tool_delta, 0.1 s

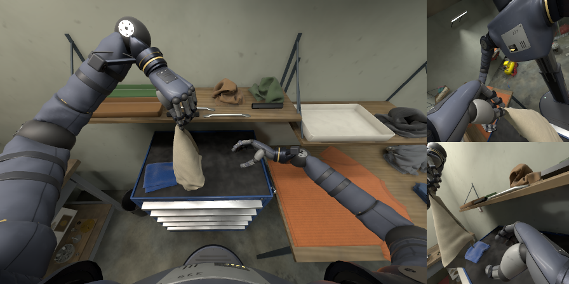R 105 478 339, -86 44 -26, -39 -24 89, 57, tips 15 11 125, 21 83 126, 4 83 125, -12 84 121, -28 85 109. L -88 260 298, 14 98 -11, -75 18 64, 0, tips 17 -42 125, 23 -54 126, 4 -44 125, -12 -47 122, -28 -49 109. Base. Head 0 49. Camera 1649, 0 75 66, 100 0 0

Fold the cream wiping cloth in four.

R501503504501506507499t500500500i500500499m500500500r500500500l500500500 L506500499499501503500t501476490i497515494m501504498r500500500l500500500 E500500
